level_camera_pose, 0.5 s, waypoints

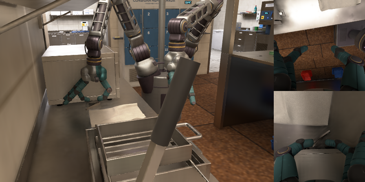R -271 481 1255, -9 99 4, -94 -8 -33, 42, tips 0 -37 208, 37 164 207, 0 34 211, -37 160 210. L 196 393 1107, 0 100 0, -13 0 99, 100, tips 0 65 232, 37 -165 206, 0 -63 235, -37 -164 207. Camera 525, 0 32 95, 100 1 0
R432620564491599504406492467042t500500500i500500500m500500500r500500500 L549598527500600500487500599100t500500500i500500500m500500500r500500500

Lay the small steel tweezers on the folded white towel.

R432621565490599504406492468042i500500499r500504496 L549598527500600501487499599101t500501500i500501500
